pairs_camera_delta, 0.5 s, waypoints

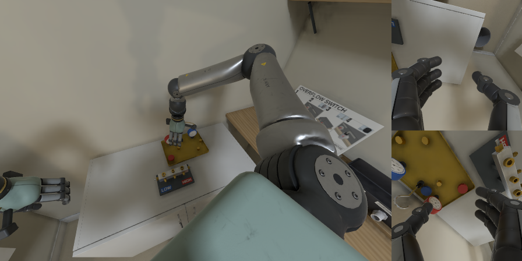R -102 44 734, -10 69 71, -14 70 -70, 73, tips 0 -51 145, 23 40 147, 0 40 147, -23 40 147. L -449 214 402, -9 56 82, -88 34 -33, 52, tips 0 36 145, 23 -34 147, 0 -34 147, -23 -34 147. Base. Head -40 46. Camera 758, 0 -70 -72

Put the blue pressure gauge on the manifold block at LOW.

R: position x=+54 y=-55 z=+112 rotation rx=+1.6 ry=-11.0 rz=-15.3 grip=-23 thumb thumb_x=+0 thumb_y=+15 thumb_z=+0 index index_x=+0 index_y=-7 index_z=+0 middle middle_x=+0 middle_y=-7 middle_z=+0 ring ring_x=+0 ring_y=-7 ring_z=+0 | L: position x=+0 y=+0 z=+0 rotation rx=+0.0 ry=+0.1 rz=-0.1 grip=+1 thumb thumb_x=+0 thumb_y=+0 thumb_z=+0 index index_x=+0 index_y=+0 index_z=+0 middle middle_x=+0 middle_y=+0 middle_z=+0 ring ring_x=+0 ring_y=+0 ring_z=+0 | base forward=+0 left=+0 turn_left=+0.0 | head pan=+0.1 tilt=+0.0
